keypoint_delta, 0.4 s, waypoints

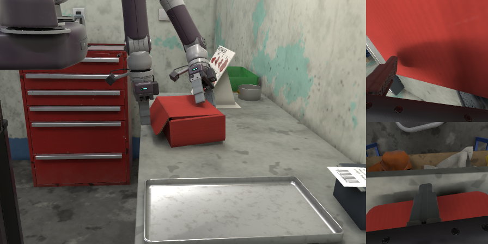R -103 320 950, 9 100 0, -23 2 97, 0. L 81 280 993, 16 74 -66, 44 54 72, 94. Base. Camera 358, 1 32 95, 100 -3 0

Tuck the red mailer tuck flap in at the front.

R511498502501500502501500502 L500495500497498496501503503 B500500500
